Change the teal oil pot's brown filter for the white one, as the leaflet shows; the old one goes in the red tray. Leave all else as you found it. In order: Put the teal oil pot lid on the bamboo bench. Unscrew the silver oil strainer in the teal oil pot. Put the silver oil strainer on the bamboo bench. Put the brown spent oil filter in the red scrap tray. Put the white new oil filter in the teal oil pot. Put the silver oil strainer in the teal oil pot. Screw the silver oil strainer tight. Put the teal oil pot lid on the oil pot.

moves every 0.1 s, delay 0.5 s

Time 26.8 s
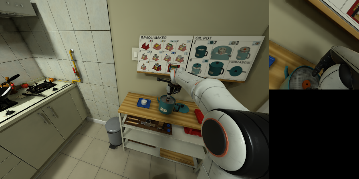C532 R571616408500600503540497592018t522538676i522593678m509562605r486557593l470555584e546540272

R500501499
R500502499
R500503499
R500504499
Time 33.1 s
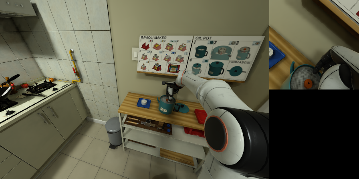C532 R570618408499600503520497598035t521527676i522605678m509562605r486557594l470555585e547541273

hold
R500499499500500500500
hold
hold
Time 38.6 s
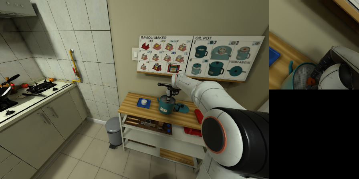C532 R570624409501600503529497596010t522544676i523586679m509563590r486560580l469560572e546541274

R501501499500482501500
R501501499500482501500
R500501499500482501500
R500501499501482501500
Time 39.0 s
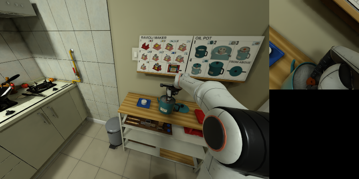C532 R570624408500600502512498599010t522544676i522586679m509563590r486560580l469560572e548541274

R500500499500484501500
R500500499500488501500t500512497i501487496m500501499
Rt500504499i500495499m500500499
R500500499500498501500t500499500i500501500m500499500
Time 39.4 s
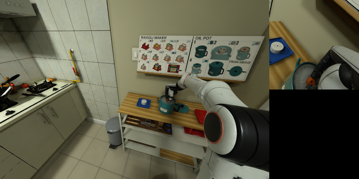C532 R570624408499600502485498599009t523544677i522586679m509563590r486560580l469560572e550542278

Rt500499500m500499501
Rt500498500i500502500
R500500499500500500500t500498500i500502500
Rt500494500i500507500m500500502r500499502l500499502
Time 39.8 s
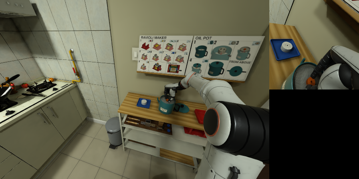C532 R570624408499600503467497594010t523544677i522587679m509564589r486560580l469560572e553544281

Rt498492500i499507499m500500503r500496504l500500504
Rt498491500m500499509r500498508l500498505
Rt497493500i499501499m500499506r500499506l501497508
Rt498495500r500500505
R501498499i500499500m499500503r500500503l501500504
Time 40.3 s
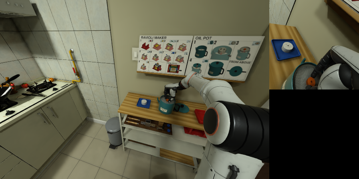C532 R570624408498600502467497594013t523542676i522589679m509563590r486560580l469560572e553544281

R501497499500501500500r500500503l501500503
R500497499500504500500t499501501m500500503r500500503
R500497499501508500500t500505500m500500503r500500503
R500498498501512500500m500500503r500500503l500499501
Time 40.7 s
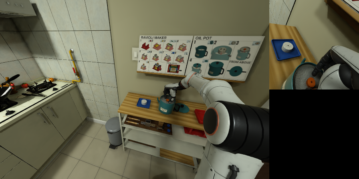C532 R570624408498600502467497594023t522535676i521596678m510562597r486557587l469556580e553544281

R499498498500514500500t501504500m500500503
R499498499500515499500m500500503
R500497499500516499500m500501503
R500498499500516499500
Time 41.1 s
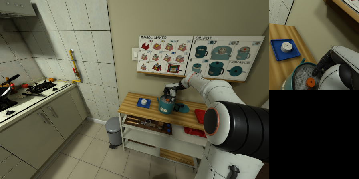C532 R571623408498600502471498596025t520533677i521596678m509561600r486557591l470556584e552543280

R500498499500515499500
R499497499500515499500
R500498499500516499500
R500498499500515499500
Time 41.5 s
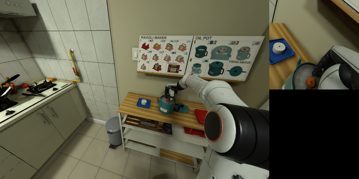C532 R570623408498600502493497600019t521538677i521596678m509561604r486557594l469555585e549542276

R500497499500515499500
R500497499500513499500
R500498499500510499500
hold
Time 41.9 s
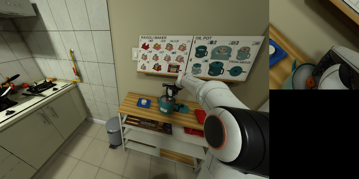C532 R570622408499600502517498599020t521538677i521596678m509562605r486557594l469555585e547541274

hold
R500499499500500500500
hold
R500500499
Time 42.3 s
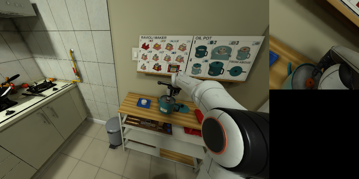C532 R571622409500600503537497593020t521538677i521596678m509562605r486557594l469555585e546541273

R501504499
R501508499
R500506499
R500501499
Rt500505500i500496500
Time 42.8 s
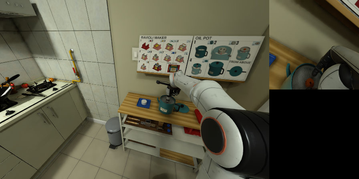C532 R570622409500600503540497592020t521538677i521596678m509562605r486557594l469555585e546541273

hold
Ri500495500
Rt500506500i500495500
Ri500495500
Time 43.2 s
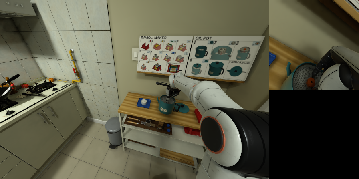C532 R571624409500600503540497592019t521538677i521596678m509562605r486557594l469555585e546541274

Rt500507499i500495500
Rt500508499i500500499
hold
Rt501507498i501494498m500500499r500500499
